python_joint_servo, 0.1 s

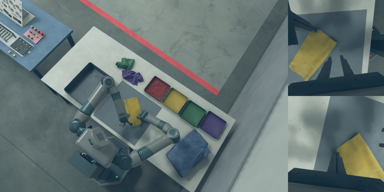R joints 95 30 -120 117 81 -62 -98, 498 -120 814, -1 3 -100, -12 99 4, 2. L joints 103 7 -120 131 75 -64 43, 389 7 859, 10 1 -99, -99 -12 -10, 36. Torso joints 696. Base. Camera 30 -339 2976, 30 16 -94, 58 -81 5
right.servo_j([1.655, 0.519, -2.090, 2.047, 1.413, -1.080, -1.715])
right.gripper.move(0.002)
left.servo_j([1.795, 0.120, -2.102, 2.294, 1.309, -1.116, 0.757])
left.gripper.move(0.036)
torso.move(0.696)
base.move(0.000, 0.000, 0.000)

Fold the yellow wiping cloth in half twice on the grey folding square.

right.servo_j([1.652, 0.516, -2.089, 2.046, 1.411, -1.078, -1.712])
right.gripper.move(0.000)
